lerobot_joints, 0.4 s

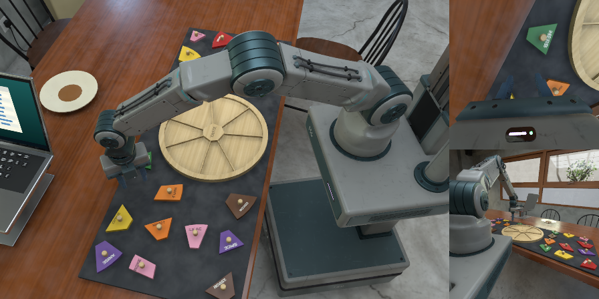R joints -12 54 -17 75 17 53 65, 684 23 788, 0 0 -100, -96 -28 0, 46. Torso joints 449. Base. Camera 499 556 1661, -7 -56 -82, -99 13 -1
{"j1.pos": -12.0, "j2.pos": 54.2, "j3.pos": -17.1, "j4.pos": 75.2, "j5.pos": 17.4, "j6.pos": 53.1, "j7.pos": 65.1, "grip.pos": 42, "t1.pos": 448.9, "forward.pos": 0.0, "left.pos": 0.0, "turn_left.pos": 0.0}

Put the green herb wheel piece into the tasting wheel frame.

{"j1.pos": -7.3, "j2.pos": 52.8, "j3.pos": -16.9, "j4.pos": 78.3, "j5.pos": 17.3, "j6.pos": 51.4, "j7.pos": 59.8, "grip.pos": 42, "t1.pos": 448.9, "forward.pos": 0.0, "left.pos": 0.0, "turn_left.pos": 0.0}
